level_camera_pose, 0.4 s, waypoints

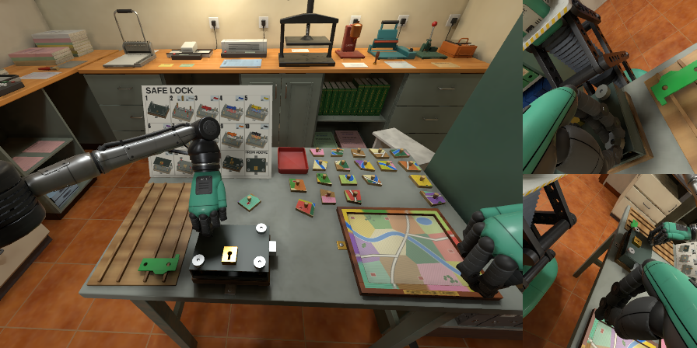R 287 303 123, 0 100 0, -100 0 8, 0, tips 17 55 120, 23 44 123, 7 46 122, -10 41 61, -20 40 55. L -135 431 311, 0 100 0, -7 0 100, 5, tips 14 -34 123, 25 -52 125, 6 -56 125, -10 -40 61, -20 -39 55. Base. Head 6 34. Camera 1306, -1 65 76, 100 1 0
R572576281500600500400500508000t500500500i500500500m500500500r500500500l500500500 L466608328500600500493500600005t500500500i500500500m500500500r500500500l500500500 B500500500 E500500

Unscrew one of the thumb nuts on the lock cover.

R571576281500600500400500508000t501511495i498494497m498495498r500501496l500501497 L466608328500600500493500600000t505473489i495514495m499515493r500499497l500500497
